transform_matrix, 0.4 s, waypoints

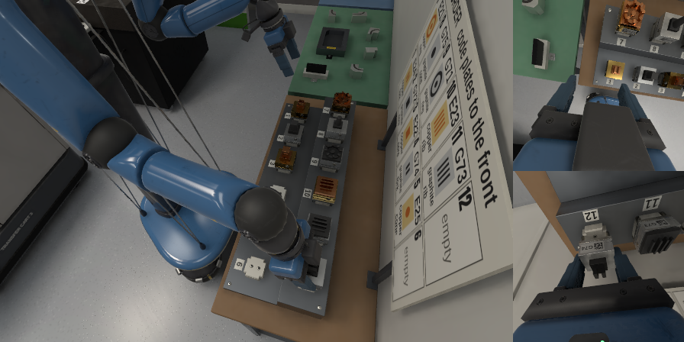R 635 -283 124, 40 3 -92, -7 100 0, 53. L 425 281 169, 42 3 -91, 7 -100 0, 80. Base. Camera 622 -439 685, -25 50 -83, 93 36 -7
right matrix: -0.913 -0.075 0.401 0.635 -0.070 0.997 0.026 -0.283 -0.402 -0.004 -0.916 0.124; gripper: 0.053
left matrix: 0.903 0.071 0.424 0.425 0.062 -0.997 0.034 0.281 0.425 -0.004 -0.905 0.169; gripper: 0.080
base: 0.000 0.000 0.000

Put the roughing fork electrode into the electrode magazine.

right matrix: -0.912 -0.075 0.403 0.601 -0.071 0.997 0.026 -0.234 -0.403 -0.005 -0.915 0.174; gripper: 0.043
left matrix: 0.903 0.071 0.425 0.424 0.062 -0.997 0.034 0.281 0.426 -0.004 -0.905 0.170
